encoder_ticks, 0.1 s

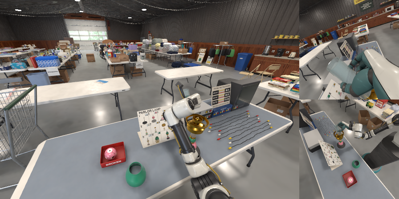R joints 31 24 104 -33 -81 104, 548 -489 1213, 84 -28 -47, -20 -96 21, 23, tips 15 20 124, 15 72 125, 6 45 63, -10 43 56, -22 42 51. Torso joints 399. Base. Camera 82 -41 1530, 81 -35 -47, -40 -92 0
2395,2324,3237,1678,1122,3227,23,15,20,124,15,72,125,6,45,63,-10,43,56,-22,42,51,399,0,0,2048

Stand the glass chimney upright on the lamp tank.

2345,2415,3231,1720,1120,3398,8,16,36,121,17,57,122,6,45,63,-10,44,56,-22,42,51,399,0,0,2048
